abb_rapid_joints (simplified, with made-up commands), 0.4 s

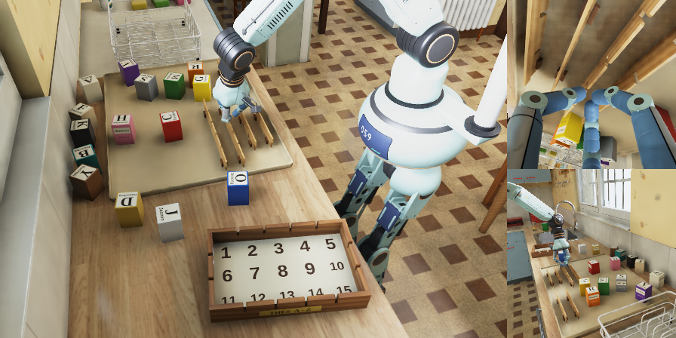R joints 6 34 96 -26 50 20, 513 -141 82, -6 -34 -94, 99 -16 0, 7, tips 0 -16 144, 8 5 143, -8 5 143. Torso joints 322. Base. Camera 863 754 764, -31 -66 -68, -90 43 0
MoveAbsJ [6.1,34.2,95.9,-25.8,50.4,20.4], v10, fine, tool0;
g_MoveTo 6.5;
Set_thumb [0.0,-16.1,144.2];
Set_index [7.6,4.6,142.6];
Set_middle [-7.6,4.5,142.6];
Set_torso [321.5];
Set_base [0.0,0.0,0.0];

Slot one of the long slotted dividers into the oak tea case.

MoveAbsJ [6.1,35.0,96.3,-26.2,49.0,21.0], v30, fine, tool0;
g_MoveTo 22.3;
Set_thumb [0.0,-19.1,146.2];
Set_index [16.6,9.6,146.6];
Set_middle [-16.6,9.5,146.6];
Set_base [-0.2,0.0,0.0];
